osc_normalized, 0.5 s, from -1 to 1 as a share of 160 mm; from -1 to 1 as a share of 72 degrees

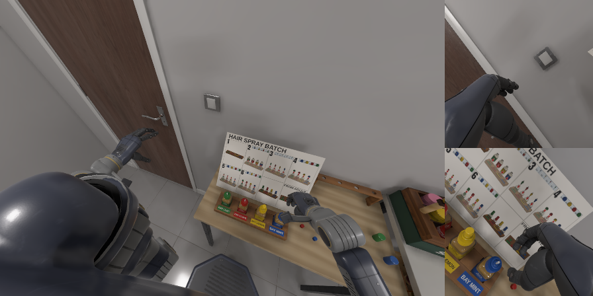R 397 -135 151, 3 1 -100, 97 25 3, 32, tips 15 24 124, 24 70 125, 6 70 125, -10 42 63, -22 40 57. L 365 452 293, 71 1 -71, -71 -1 -71, 96, tips 15 12 123, 21 -106 124, 4 -106 125, -13 -107 122, -28 -104 102. Base. Camera 105 31 732, 62 26 -74, 39 -92 0

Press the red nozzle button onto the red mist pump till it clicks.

[0.088, -0.472, -0.455, -0.007, 0.023, -0.050, 0.35, 0.000, 0.000, 0.000, 0.000, 0.000, 0.000, 0.000, 0.000, 0.000, 0.000, -0.006, 0.004, 0.000, 0.000, 0.000, 0.000, -0.002, 0.001, 0.000, 0.000, 0.000, -1.00, 0.000, 0.000, 0.000, 0.000, 0.000, 0.000, 0.000, 0.000, 0.000, 0.000, 0.000, 0.000, 0.000, 0.000, 0.000, 0.000, 0.000, 0.000]
